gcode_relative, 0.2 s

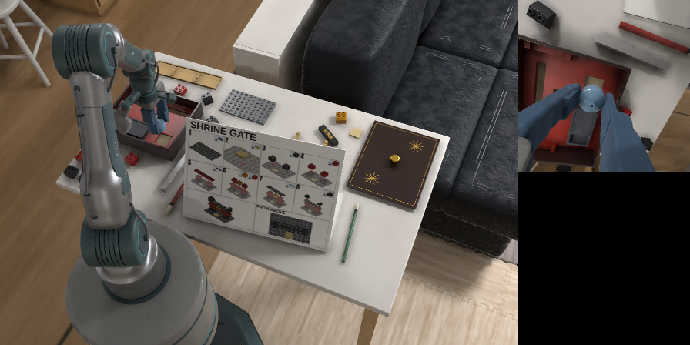R 491 51 91, -9 3 -100, -93 36 9, 37. Base. Camera -528 -422 1376, 56 10 -82, 7 -100 -7

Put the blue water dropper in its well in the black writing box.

G91 G1 X-0.2 Y0.7 Z-7.5 A0.1 B0.1 C0.3 S27.5
